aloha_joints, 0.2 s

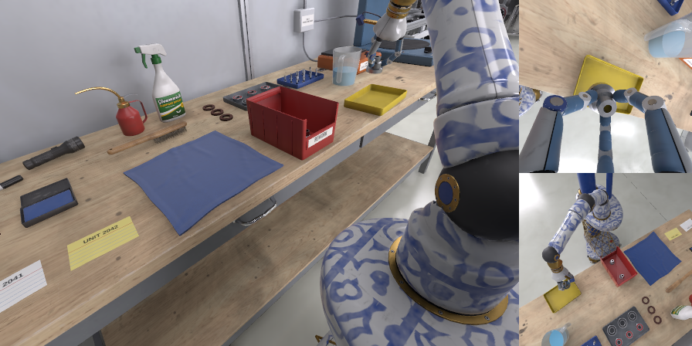R joints 45 45 -18 51 23 65 32, 497 -519 1070, 33 -20 -92, -9 -98 18, 28, tips 0 -22 146, 19 11 145, -19 11 146. Torso joints 522. Camera 57 353 1306, 64 -49 -60, -65 -75 -8
[0.781, 0.786, -0.310, 0.898, 0.410, 1.133, 0.559, 0.20, 0.000, -0.022, 0.146, 0.019, 0.011, 0.145, -0.019, 0.011, 0.146, 0.522]

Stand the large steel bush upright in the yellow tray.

[0.804, 0.899, -0.331, 0.813, 0.414, 1.120, 0.634, 0.09, 0.000, 0.007, 0.129, -0.013, -0.009, 0.122, 0.014, -0.008, 0.120, 0.522]
